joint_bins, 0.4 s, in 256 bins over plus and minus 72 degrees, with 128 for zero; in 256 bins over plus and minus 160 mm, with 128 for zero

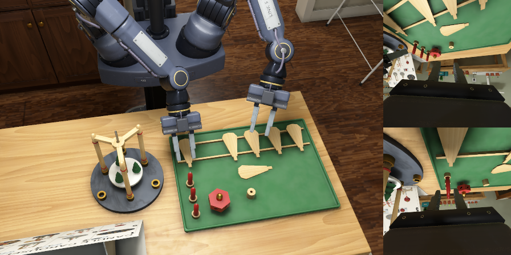R joints -24 49 10 104 75 -40 -68, 560 16 99, 71 3 -71, -5 100 0, 33. L joints -33 29 -54 109 -105 -33 77, 555 228 172, 63 -31 -71, 44 90 0, 32. Torso joints 530. Base. Camera 1182 -77 1082, -59 10 -80, 16 99 1

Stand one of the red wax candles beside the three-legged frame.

128 131 127 123 129 129 126 75 132 130 129 126 130 126 126 73 128 128 128 128
